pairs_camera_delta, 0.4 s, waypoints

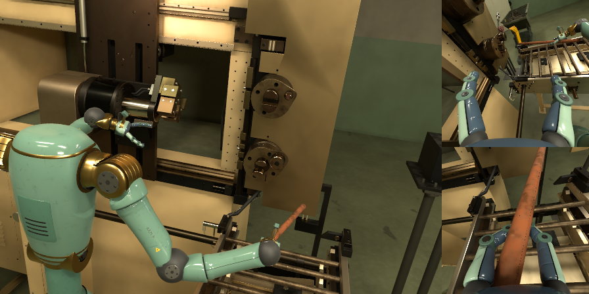R 155 288 1151, 18 5 98, 94 27 -18, 0, tips 0 1 93, 0 4 97. L -251 -40 1239, 94 32 14, -13 69 -71, 83, tips 0 50 96, 0 -49 97. Camera 1754, 8 -92 -38

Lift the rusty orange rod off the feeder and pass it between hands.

R: position x=-27 y=+9 z=-48 rotation rx=+2.8 ry=-23.8 rz=-10.5 grip=+1 thumb thumb_x=+0 thumb_y=+19 thumb_z=-14 index index_x=+0 index_y=-35 index_z=-45 | L: position x=+40 y=+48 z=+7 rotation rx=+0.0 ry=-1.3 rz=-0.3
